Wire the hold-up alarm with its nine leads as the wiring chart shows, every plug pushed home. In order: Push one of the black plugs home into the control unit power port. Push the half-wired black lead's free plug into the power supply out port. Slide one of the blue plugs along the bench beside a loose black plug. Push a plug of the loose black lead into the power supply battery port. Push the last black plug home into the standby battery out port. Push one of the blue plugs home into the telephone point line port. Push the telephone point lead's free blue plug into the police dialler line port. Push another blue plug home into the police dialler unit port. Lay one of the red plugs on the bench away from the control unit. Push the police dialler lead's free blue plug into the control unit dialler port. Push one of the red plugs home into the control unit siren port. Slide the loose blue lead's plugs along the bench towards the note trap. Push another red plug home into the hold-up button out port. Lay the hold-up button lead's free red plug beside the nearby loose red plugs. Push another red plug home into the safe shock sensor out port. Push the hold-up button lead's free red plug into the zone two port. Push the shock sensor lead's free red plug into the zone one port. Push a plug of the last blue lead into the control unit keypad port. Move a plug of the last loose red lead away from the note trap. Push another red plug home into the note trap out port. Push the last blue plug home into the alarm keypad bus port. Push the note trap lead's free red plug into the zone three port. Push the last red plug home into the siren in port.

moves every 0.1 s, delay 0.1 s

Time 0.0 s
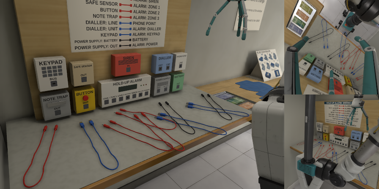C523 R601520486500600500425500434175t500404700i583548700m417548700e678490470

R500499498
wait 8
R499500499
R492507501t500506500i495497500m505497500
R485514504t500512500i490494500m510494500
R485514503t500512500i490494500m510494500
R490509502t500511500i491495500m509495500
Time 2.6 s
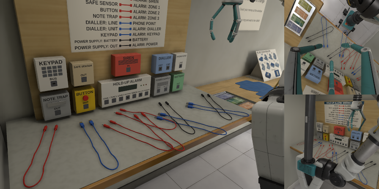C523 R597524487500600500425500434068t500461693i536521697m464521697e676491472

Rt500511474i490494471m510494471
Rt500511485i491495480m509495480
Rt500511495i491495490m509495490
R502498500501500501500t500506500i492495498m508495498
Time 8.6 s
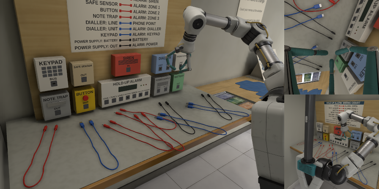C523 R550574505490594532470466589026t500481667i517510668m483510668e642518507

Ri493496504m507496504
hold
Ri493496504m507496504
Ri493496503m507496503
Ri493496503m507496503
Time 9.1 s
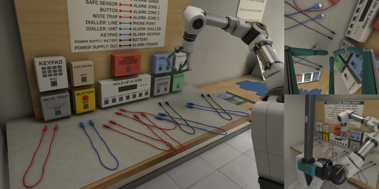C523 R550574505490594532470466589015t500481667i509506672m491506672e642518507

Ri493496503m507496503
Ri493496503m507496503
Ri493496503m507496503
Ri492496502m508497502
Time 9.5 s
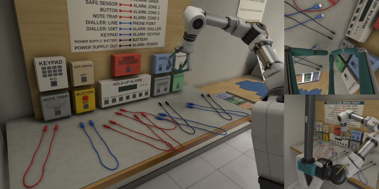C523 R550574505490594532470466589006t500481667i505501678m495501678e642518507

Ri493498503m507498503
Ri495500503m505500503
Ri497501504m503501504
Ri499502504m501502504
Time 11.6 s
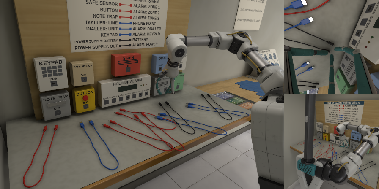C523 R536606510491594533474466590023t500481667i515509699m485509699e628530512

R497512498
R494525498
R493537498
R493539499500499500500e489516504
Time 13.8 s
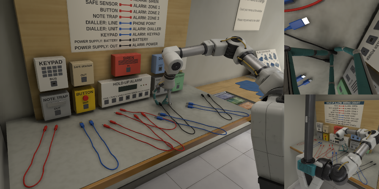C523 R533623511491594533473466590019t500481667i512508700m488507699e623537514

Ri494496500m505496500
Ri494496500m506496500
R500499498i492496499m507496499
Ri490495497m510496497
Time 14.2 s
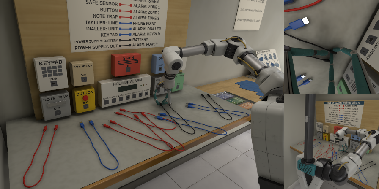C523 R533622511491594533473466590016t500481667i511506701m489505701e624537514

Ri489495496m512496496
Rm512497496
hold
hold
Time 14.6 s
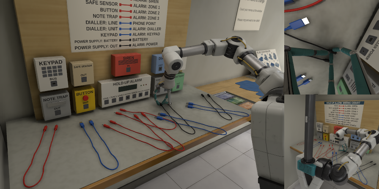C523 R533622511491594533473466590015t500481667i510504701m490504701e623537514

R500489498500499500500
R500477498500497500500
R498461499500493500500
R493453501500489500500
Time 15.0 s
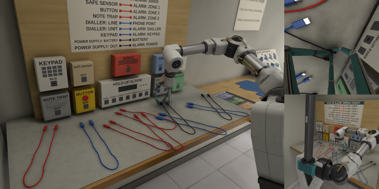C523 R533617511490594532470466589014t500481667i510503701m490504701e625535513

R481460504500487500500
R469475508500486500500
R465493511501485500500
R469507513501485500500
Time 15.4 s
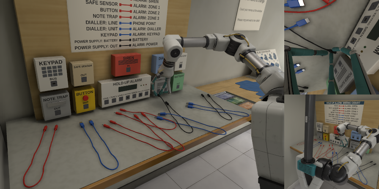C523 R525607513485594530457466584014t500481667i510503701m490504701e623534512

R479514512501488500500
R487515510500492501500
R494511506
R497505503
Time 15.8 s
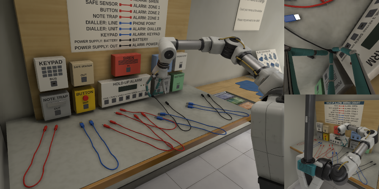C523 R519612517482594528448466579014t500481667i510503701m490504701e620538513

hold
hold
hold
R496498505500503499500e494499497
R492498511499505499500
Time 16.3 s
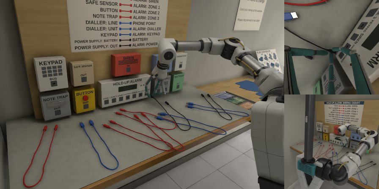C523 R519613517481594528448466578014t500481667i510503701m490504701e620538513

R490497513499505499500
R492499511499503499500
R495499507
R497498504
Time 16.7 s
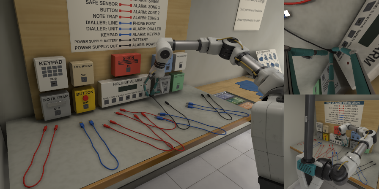C523 R517613522484595528451468581014t500481667i510503701m490504701e617538512

R497498503
R497498504
R496498504
R496498503
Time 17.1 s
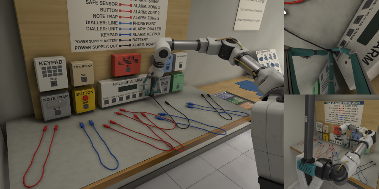C523 R516612523484595528451468581013t500481667i510501700m490502700e616539512

R496498503
R497499503
R497499504
R497499504
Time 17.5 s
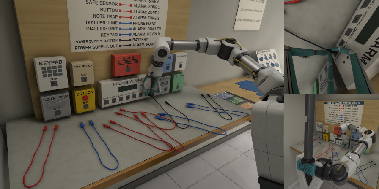C523 R515612524484595528451468581013t500481667i510499700m490500700e616539512

hold
hold
hold
R502501497
R503501494
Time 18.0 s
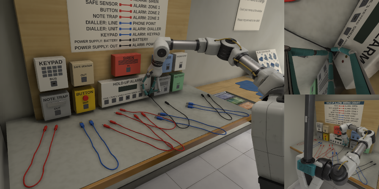C523 R514612525484595528451468581011t500481667i508499700m492500700e615539512

R504501494
hold
hold
hold
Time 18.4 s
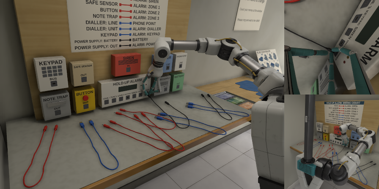C523 R515612524484595528451468581011t500481667i508502700m492504700e616539512

R500499498
Ri503503500m497501500
hold
Ri506505500m493503500
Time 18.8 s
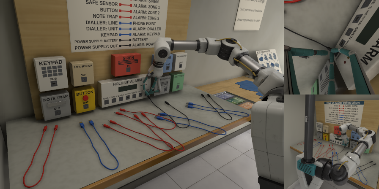C523 R515612524484595528451468581009t500481667i506502699m494504699e616539512

Ri506504500m493504500
Ri507504500m493504500
hold
hold
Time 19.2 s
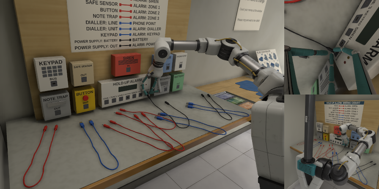C523 R515612524484595528451468581021t500481667i514507699m486508699e616539512

hold
Ri500501500
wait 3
R502503496506500504500
R503507493513500508500
R505510490518500511500
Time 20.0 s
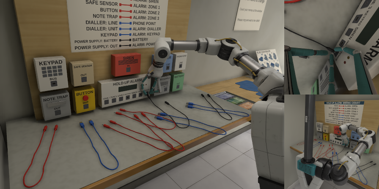C523 R515613524482594530452465580023t500481667i515509699m485508699e618538512

R505510489520500513500
R505511489520500513500
R504510491519500512500e500489494
R503506493514500509500
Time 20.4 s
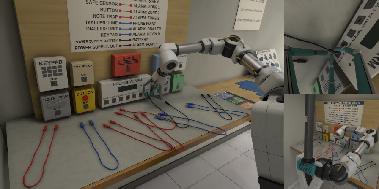C523 R516616522471581550458442570023t500481667i515509699m485508699e620534511

hold
hold
hold
hold
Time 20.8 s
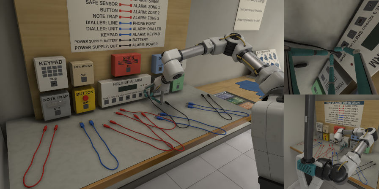C523 R516617521466574558462433564023t500481667i515509699m485508699e619533510

R500499498
hold
hold
R500499498
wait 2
Ri495497501m505497501
hold
Ri494496500m506497500
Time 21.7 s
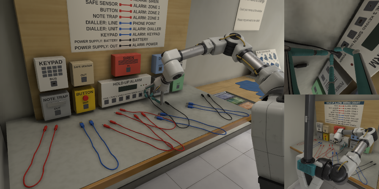C523 R516617521466575558462433564018t500481667i512507700m488507700e619533510

Ri495497499m505497499
Ri492495498m509496498
Ri491496498m509497498
Ri490497498m510498498
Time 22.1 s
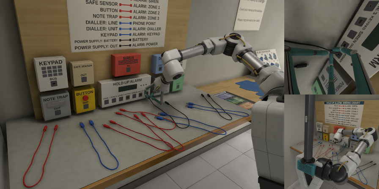C523 R516617521466575558462433564014t500481667i510503700m490504700e619533510

Ri488499497m512500497
Ri486501496m513501496
Ri486502496m514502496
hold
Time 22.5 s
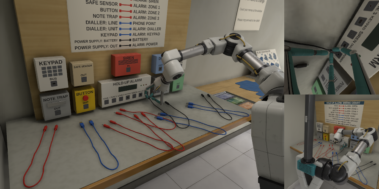C523 R516617521466575557462433564014t500481667i510504701m490505701e619533510

hold
hold
R501498497496499497500
R503497496491498493500
R504496494486498491500
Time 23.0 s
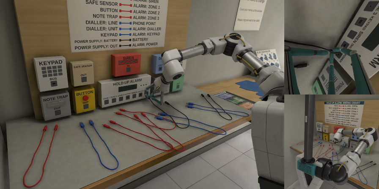C523 R517617521467576556461435565015t500481667i510506701m491506701e620533511

R505495493484497490500
R505495492484497490500
R505495493484497490500
R505496493486498491500
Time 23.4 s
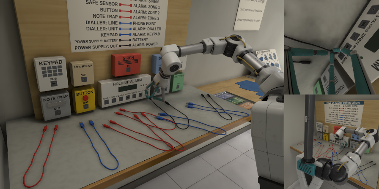C523 R519617518474588541453452574015t500481667i510506701m491507701e621536513

R504498494489498492500
R503498495493499495500
hold
hold
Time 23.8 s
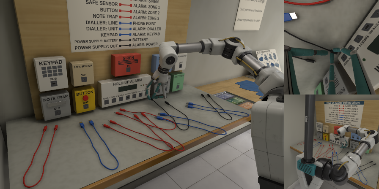C523 R520617516481594529448465578015t500481667i510506701m491507701e621538513

R500499498
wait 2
R508487496500503500500
R518478493500506500500
R532480487500511500500
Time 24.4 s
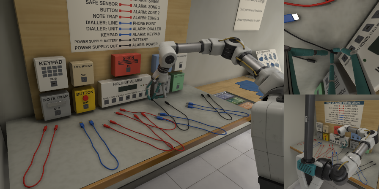C523 R521615515482594529449466579015t500481667i510506701m491507701e622536513

R539493483500514500500e521487501
R533514486500516499500
R520527491500516499500
R508530496500513499500
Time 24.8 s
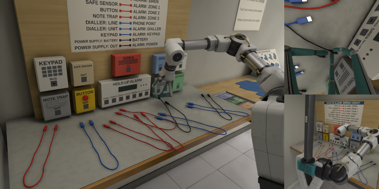C523 R532614511486594531461466586015t500481667i510506701m491507701e627533513

R501525497
R500515498500504500500
hold
hold
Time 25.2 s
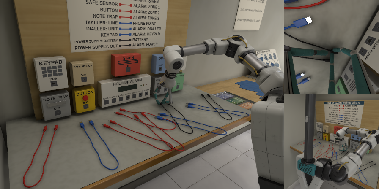C523 R534622511489594532470466589015t500481667i510506701m491507701e624536514

hold
Ri506504500m494504500
Ri505503499m495503499
Ri505502499m495502499
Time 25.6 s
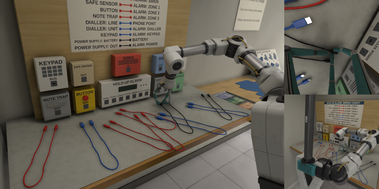C523 R534622511490594532470466589021t500481667i513509700m487510700e624536514

Ri505502500m494502500
Ri503501500m497501500
Rm498500500
hold
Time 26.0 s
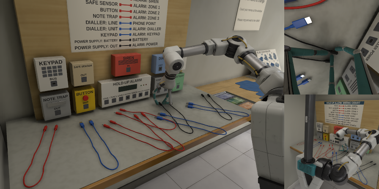C523 R534622511489594532470466589027t500481667i517510700m483510700e624536514

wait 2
R501486497
R502474496
R503462495
R504459495
R505465497
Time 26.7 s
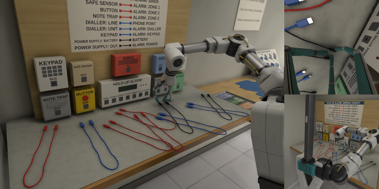C523 R534615510489594533470466589027t500481667i517510700m483510700e626532513

R505473500
R505484501e507494499
hold
hold
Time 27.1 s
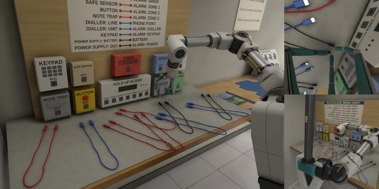C523 R536607510489594532470466589027t500481667i517510700m483510700e629529512

hold
hold
R497512499500498500500
R494525499500497500500
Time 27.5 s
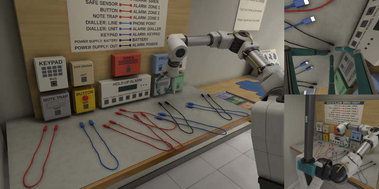C523 R536607510489594532469466589027t500481667i517510700m483510700e629529512

R493537501500496500500
R493539502500496500500
R496533501
R497525500500498500500
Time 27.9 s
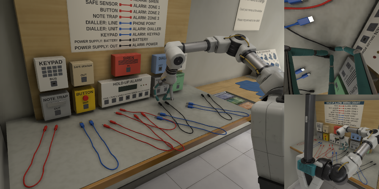C523 R534619511488594532466466588027t500481667i517510700m483510700e626535514

R499515500
hold
R500501499
hold
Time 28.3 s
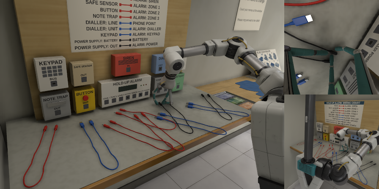C523 R533623511488594532465466587027t500481667i517510700m483510700e626537515

hold
R500499498i494496500m506496500
hold
Ri493496500m506496500
Ri493496500m507496500
Ri493495499
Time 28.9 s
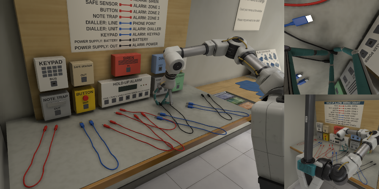C523 R533623511488594532465466587018t500481667i512507700m488507700e626537515

Ri492494498m507496499
Ri490493497m510494497
Ri489493496m511494496
Ri489495496m512495496
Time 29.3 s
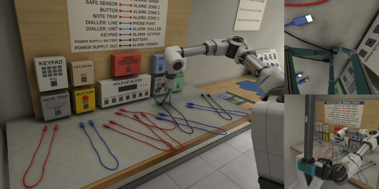C523 R533622511488594532465466587015t500481667i510505701m489505701e626537514

Ri489496496
Rm513497496
Rm513498496
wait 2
R500486498500498500500
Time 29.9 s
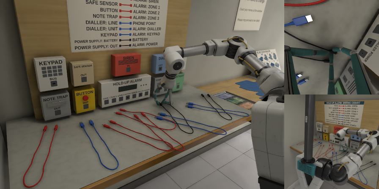C523 R533622511488594532465466587015t500481667i510504701m490505701e626537514

R498470498500496500500e506488496
R490455500500493500500
R480451503501490500500
R469469507500488500500
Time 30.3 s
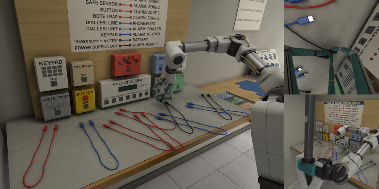C523 R531612511486594531460466585014t500481667i511502701m491504701e626533513

R464490512500487500500
R469508513500489500500
R478515512501492500500
R489512508
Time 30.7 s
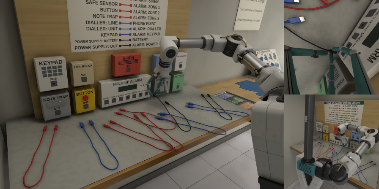C523 R520611516482594529449467579014t500481667i511502701m491504701e621535512

hold
R499501501
hold
hold
R495498506499505500500
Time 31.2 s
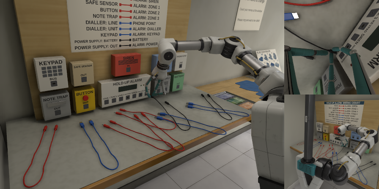C523 R519613517482594529448466578014t500481667i511502701m491504701e620537513

R491497512498510499500
R490497513498510499500
R492499510
R495499505
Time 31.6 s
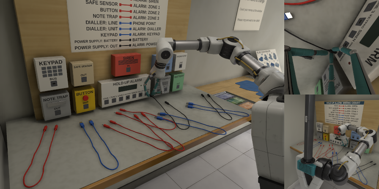C523 R517613521485595528454468583014t500481667i511502701m491504701e617537511

R496499504
R496499504
R496498504
R496498503
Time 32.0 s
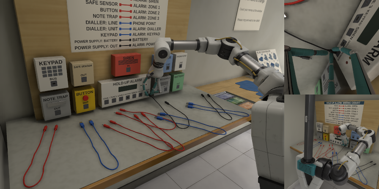C523 R516613523486595528455468584014t500481667i511501700m490503700e616538511

R497498503
R497498504
R497498504
R496498504
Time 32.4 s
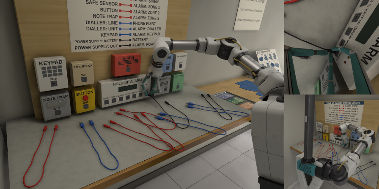C523 R515612524486595528455468584013t500481667i510499700m490501700e615538511

hold
R497499502
hold
hold
